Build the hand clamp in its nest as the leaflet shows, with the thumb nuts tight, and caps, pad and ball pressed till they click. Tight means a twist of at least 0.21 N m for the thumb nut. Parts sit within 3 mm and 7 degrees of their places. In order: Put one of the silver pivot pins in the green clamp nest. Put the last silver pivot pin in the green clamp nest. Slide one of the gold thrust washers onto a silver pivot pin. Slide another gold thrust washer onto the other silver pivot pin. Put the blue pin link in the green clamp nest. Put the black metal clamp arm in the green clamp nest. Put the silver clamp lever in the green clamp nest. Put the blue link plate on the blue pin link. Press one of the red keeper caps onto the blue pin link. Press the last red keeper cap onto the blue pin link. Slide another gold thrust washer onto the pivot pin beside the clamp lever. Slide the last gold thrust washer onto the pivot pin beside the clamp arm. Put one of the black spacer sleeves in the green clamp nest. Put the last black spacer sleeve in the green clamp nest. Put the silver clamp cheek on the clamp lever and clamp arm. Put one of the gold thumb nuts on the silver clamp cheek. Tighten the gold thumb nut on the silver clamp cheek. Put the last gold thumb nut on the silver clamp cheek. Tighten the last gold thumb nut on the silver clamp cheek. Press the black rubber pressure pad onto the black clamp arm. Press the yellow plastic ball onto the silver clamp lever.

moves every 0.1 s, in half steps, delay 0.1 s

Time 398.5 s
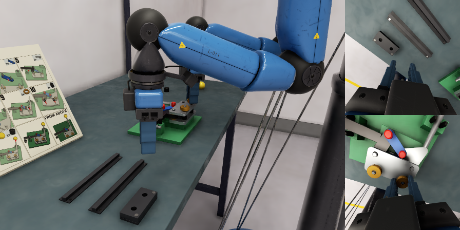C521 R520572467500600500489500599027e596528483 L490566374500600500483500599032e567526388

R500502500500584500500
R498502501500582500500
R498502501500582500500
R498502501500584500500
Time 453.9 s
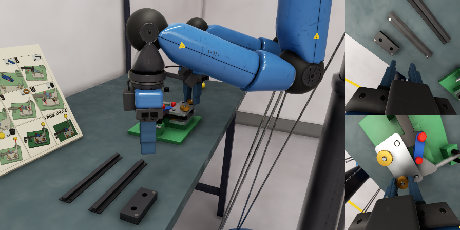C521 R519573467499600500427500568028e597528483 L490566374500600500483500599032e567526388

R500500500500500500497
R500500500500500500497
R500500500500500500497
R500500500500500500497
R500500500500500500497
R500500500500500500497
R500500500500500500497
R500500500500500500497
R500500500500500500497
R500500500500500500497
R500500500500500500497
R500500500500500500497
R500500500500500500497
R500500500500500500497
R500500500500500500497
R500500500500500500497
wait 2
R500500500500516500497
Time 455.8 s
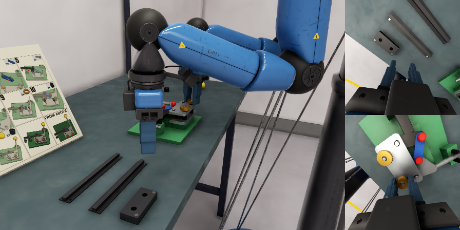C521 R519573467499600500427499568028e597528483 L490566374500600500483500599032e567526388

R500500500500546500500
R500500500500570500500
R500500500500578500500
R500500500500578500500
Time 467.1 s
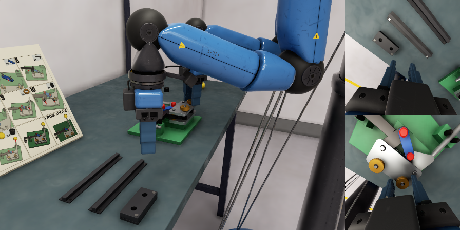C521 R519573467501600500449500586043e596527483 L490566374500600500483500599032e567526388

R500500500498452501500
R500500500500476500500
hold
hold
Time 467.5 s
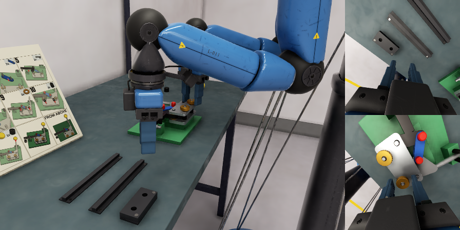C521 R519573467501600500427501569043e596528483 L490566374500600500483500599032e567526388

hold
R498500501
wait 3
R500498500500500500497
R500498500500500500497
R500500500
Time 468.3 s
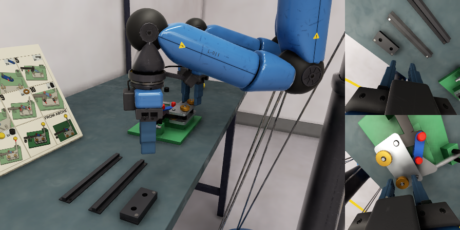C521 R519573467501600500427501569043e596527483 L490566374500600500483500599032e567526388

R502500499500500500497
hold
R500500500500500500497
hold
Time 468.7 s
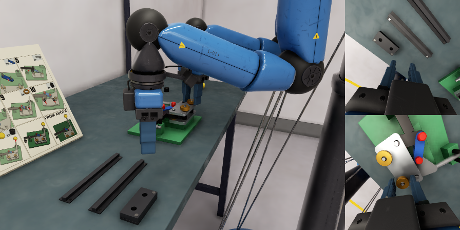C521 R519573467501600500427501569037e596527483 L490566374500600500483500599032e567526388

R500500500500500500497
hold
R500500500500500500497
hold
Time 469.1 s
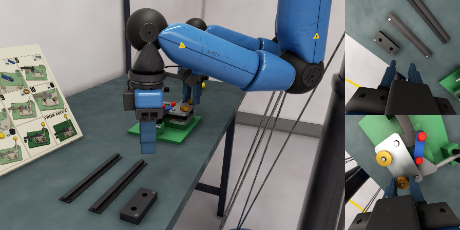C521 R519573467501600500427501569031e596527483 L490566374500600500483500599032e567526388

R500500500500500500497
hold
R500500500500500500497
R500500500500500500497
R500500500500500500497
R500500500500500500497
R500500500500500500497
R500500500500500500497
R500500500500500500497
R500500500500500500497
R500500500500500500497
R500500500500500500497
R500500500500500500497
R500500500500500500497
R500500500500500500497
R500500500500500500497
R500500500500500500497
R500500500500500500497
R500500500500500500497
hold
R500500500500500500497
hold
R500500500500500500497
hold
R500500500500506500500
R500500500500518500500
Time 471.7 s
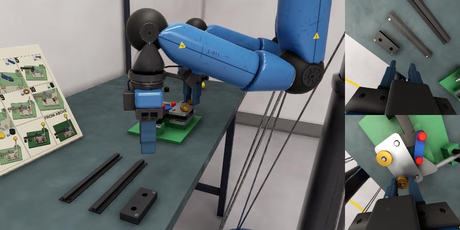C521 R519573467501600500427501569028e596527483 L490566374500600500483500599032e567526388

R500500500500528500497
R500500500500530500500
R500500500500530500500
R500500500500530500500
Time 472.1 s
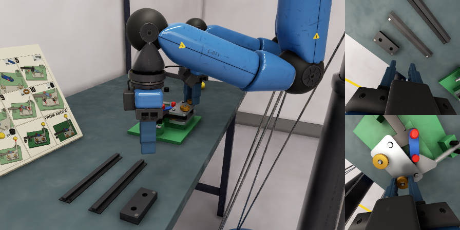C521 R519573467501600500441501581028e596527483 L490566374500600500483500599032e567526388

R500500500500530500500
R500500500500530500500
R500500500502530499500
R500500500502530499500
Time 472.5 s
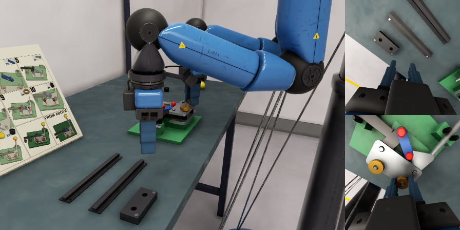C521 R519573467501600499461501592028e596528483 L490566374500600500483500599032e567526388

R500500500500530500500
R500500500500530500500
R500500500500530500500
R500500500500530500500
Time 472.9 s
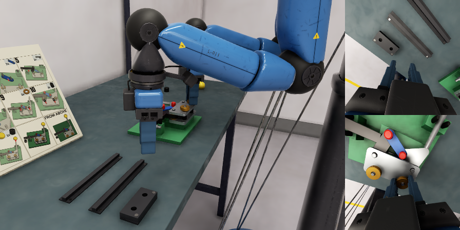C521 R519573467501600500483500599028e596527483 L490566374500600500483500599032e567526388

R500500500500530500500
R500500500500530500500
R500500500500530500497
R500500500500530500497
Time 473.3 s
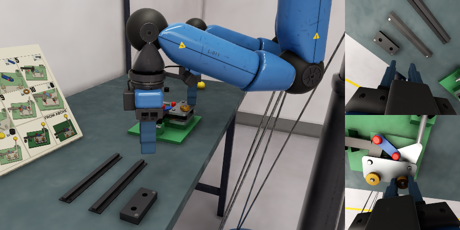C521 R519573467501600500507500600028e596527483 L490566374500600500483500599032e567526388

R500500500500524500497
R500500500500512500497
R500500500500504500497
R500500500500500500497
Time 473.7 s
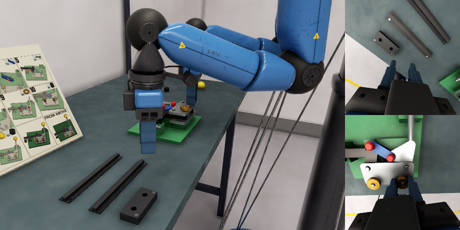C521 R519573467501600499523500597028e596527483 L490566374500600500483500599032e567526388

R500500500500500500497
R500500500500500500497
R500500500500500500497
R500500500500500500497
R500500500500500500497
R500500500500500500497
R500500500502514499497
R500500500502542499500
R500500500500564500500
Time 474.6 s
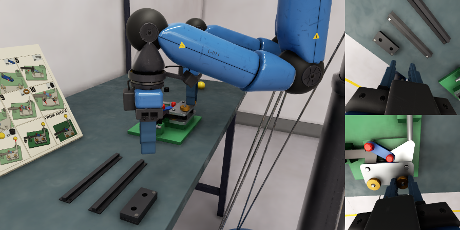C521 R519573467501600500528500596028e596527483 L490566374500600500483500599032e567526388

R500500500501572502500
R500500500503572501500
R500500500502572499500
R500500500500574500500
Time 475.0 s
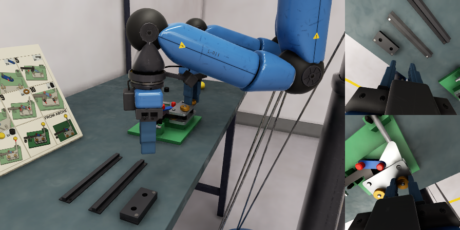C521 R519573467501600500572500570028e596527483 L490566374500600500483500599032e567526388

R500500500500574500500
R500498500500572500500
R500498500502572499500
R500498500502572499500
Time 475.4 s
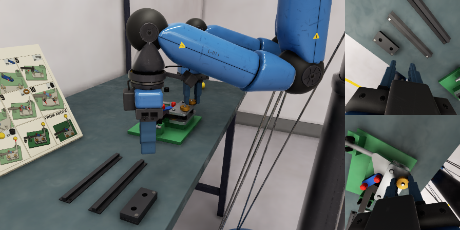C521 R519573467501600500598499521028e596528483 L490566374500600500483500599032e567526388

R500500500500572500500
R500500500500574500500
R500500500500574500500
R500500500502572499500
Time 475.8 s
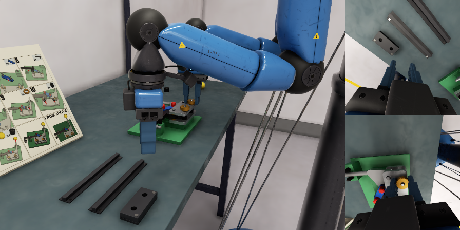C521 R519573467501600500594499466028e596527483 L490566374500600500483500599032e567526388

R500500500502558499500
R500498500500530500500
hold
hold
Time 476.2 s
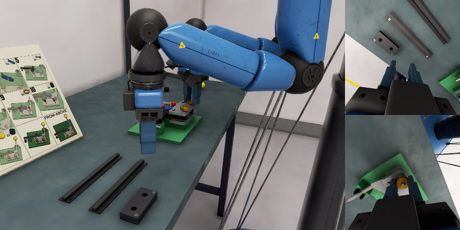C521 R519573467501600500573499432028e596528483 L490566374500600500483500599032e567526388

R500500500500500500515
hold
hold
hold
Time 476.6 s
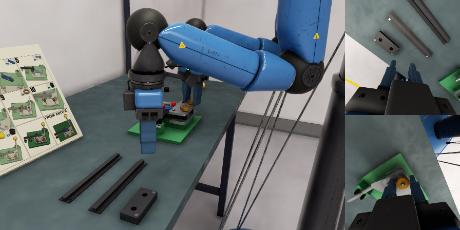C521 R519573467501600500572499431041e596527483 L490566374500600500483500599032e567526388

hold
hold
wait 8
R500498500500488500500
R500498500500464500500
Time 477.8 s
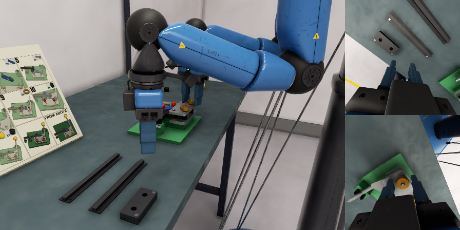C521 R519573467501600500573499432043e596527483 L490566374500600500483500599032e567526388

R500500500500446500500
R500500500500440500500
R500500500498440501500
R500500500498440501500
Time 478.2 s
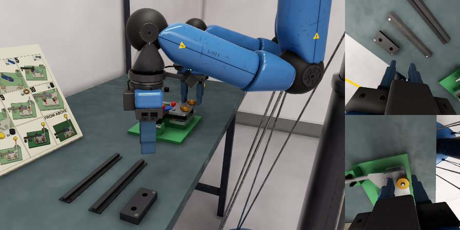C521 R519573467501600500594499466043e596527483 L490566374500600500483500599032e567526388

R502500499500440500500
R502500499500440500500
R500500500500440500500
R500498500500440500500
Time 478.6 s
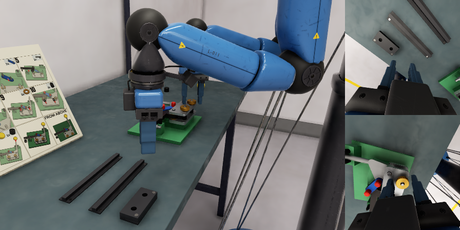C521 R519573467501600500599499512043e596527483 L490566374500600500483500599032e567526388

R500498500500440500500
R500500500499438498500
R500500500499438498500
R500500500500440500500
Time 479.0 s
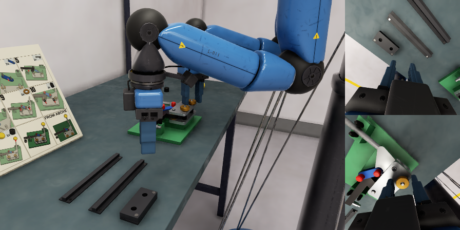C521 R519573467501600500583499556043e596527483 L490566374500600500483500599032e567526388

R500500500500440500500
R500500500498440501500
R498498501498440501500
R500498500500440500500
